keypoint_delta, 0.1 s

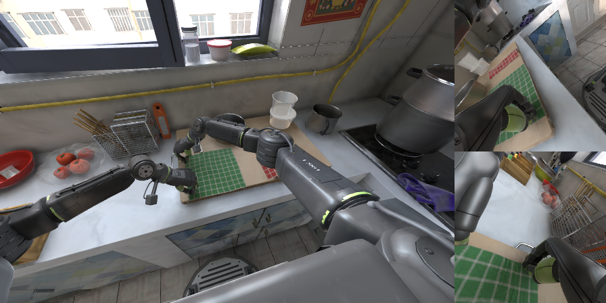R -197 566 451, 0 100 0, -100 0 -2, 0, tips 15 47 122, 23 50 125, 6 49 124, -10 43 56, -22 42 51. L -149 565 287, 1 100 0, -96 1 -30, 0, tips 15 -47 123, 20 -53 125, 6 -49 124, -10 -43 56, -22 -42 51. Base. Head -15 48. Camera 605, 0 74 67, 100 0 0

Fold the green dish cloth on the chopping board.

R500498500501499501501499501t505528484i496485493m498487492r500500500l501499501 L500498500498499500498499500t504470483i499518492m499513491r500500500l500500500 B500500500 E499500
